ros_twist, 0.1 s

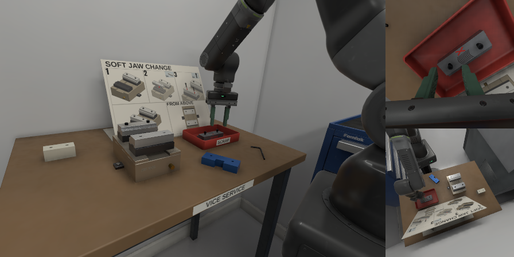R 525 -186 65, 0 0 -100, 67 74 0, 40. Camera 133 419 265, 62 -72 -31, -74 -67 7

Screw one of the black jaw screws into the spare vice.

twist: {linear: {x: 0.002, y: -0.001, z: -0.067}, angular: {x: 0.00, y: 0.00, z: 0.00}}
gripper: {position: 0.022}
